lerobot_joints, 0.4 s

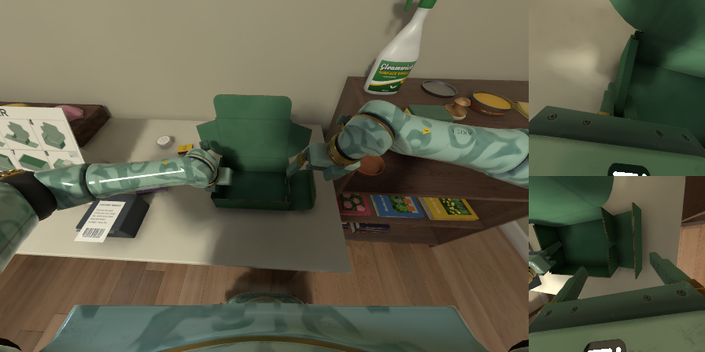R joints 84 49 -83 125 -135 86 49, 445 -125 924, 23 29 -93, 8 -96 -28, 110. L joints 71 40 -89 111 63 -88 -78, 503 151 805, 44 -2 -90, -4 -100 0, 9. Torso joints 289. Base. Head 0 54. Camera 158 0 1315, 58 0 -81, 0 -100 0
{"right_j1.pos": 84.5, "right_j2.pos": 48.6, "right_j3.pos": -83.3, "right_j4.pos": 125.1, "right_j5.pos": -134.5, "right_j6.pos": 86.1, "right_j7.pos": 49.3, "right_grip.pos": 100, "left_j1.pos": 70.9, "left_j2.pos": 39.9, "left_j3.pos": -89.4, "left_j4.pos": 111.5, "left_j5.pos": 63.3, "left_j6.pos": -88.5, "left_j7.pos": -77.7, "left_grip.pos": 8, "t1.pos": 289.4, "forward.pos": 0.0, "left.pos": 0.0, "turn_left.pos": 0.0, "pan.pos": 0.1, "tilt.pos": 54.3}

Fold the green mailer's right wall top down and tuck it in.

{"right_j1.pos": 82.5, "right_j2.pos": 49.8, "right_j3.pos": -81.0, "right_j4.pos": 124.3, "right_j5.pos": -135.0, "right_j6.pos": 84.5, "right_j7.pos": 54.7, "right_grip.pos": 100, "left_j1.pos": 70.2, "left_j2.pos": 39.8, "left_j3.pos": -89.6, "left_j4.pos": 111.4, "left_j5.pos": 60.6, "left_j6.pos": -88.0, "left_j7.pos": -77.0, "left_grip.pos": 6, "t1.pos": 289.2, "forward.pos": 0.0, "left.pos": 0.0, "turn_left.pos": 0.0, "pan.pos": 0.3, "tilt.pos": 54.3}
